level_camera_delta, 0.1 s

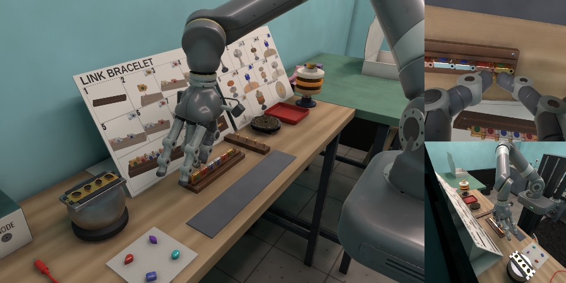R -32 400 654, -6 99 -9, -54 -11 -84, 3, tips 0 -15 175, 30 102 173, 0 11 178, -30 102 173. Camera 473, 0 48 88, 100 0 0

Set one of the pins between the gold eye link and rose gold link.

R500506500500500500497t500503499i500503498m500494498r500503498
